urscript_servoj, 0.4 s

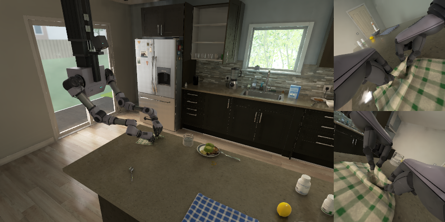R joints 27 -12 62 29 -37 -35, 668 -53 20, 29 33 -90, 86 33 40, 0, tips 16 41 125, 21 51 126, 5 46 125, -12 43 56, -28 40 51. L joints 38 -15 51 23 -51 -36, 674 16 41, 9 -24 -97, -80 56 -21, 0, tips 14 -39 124, 21 -50 125, 5 -45 125, -12 -43 56, -28 -40 51. Torso joints 600. Base. Camera 1280 -1278 852, -34 86 -37, 93 36 0
servoj([0.4651, -0.2058, 1.0828, 0.5143, -0.6542, -0.6037]) # right
rq_move(255) # right
set_thumb([0.016, 0.041, 0.125]) # right
set_index([0.021, 0.051, 0.126]) # right
set_middle([0.005, 0.046, 0.125]) # right
set_ring([-0.012, 0.043, 0.056]) # right
set_little([-0.028, 0.040, 0.051]) # right
servoj([0.6669, -0.2535, 0.8877, 0.3931, -0.8922, -0.6282]) # left
rq_move(255) # left
set_thumb([0.014, -0.039, 0.124]) # left
set_index([0.021, -0.050, 0.125]) # left
set_middle([0.005, -0.045, 0.125]) # left
set_ring([-0.012, -0.043, 0.056]) # left
set_little([-0.028, -0.040, 0.051]) # left
set_torso([0.600])
set_base([0.000, 0.000, 0.0000])

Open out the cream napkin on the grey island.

servoj([0.4655, -0.2057, 1.0827, 0.5151, -0.6552, -0.6040]) # right
set_thumb([0.020, 0.073, 0.109]) # right
set_index([0.019, 0.032, 0.118]) # right
set_middle([0.005, 0.032, 0.116]) # right
set_little([-0.027, 0.040, 0.051]) # right
servoj([0.6870, -0.2593, 0.8612, 0.3576, -0.9131, -0.6166]) # left
set_thumb([0.019, -0.070, 0.109]) # left
set_index([0.020, -0.033, 0.118]) # left
set_middle([0.005, -0.033, 0.117]) # left
set_ring([-0.012, -0.042, 0.056]) # left
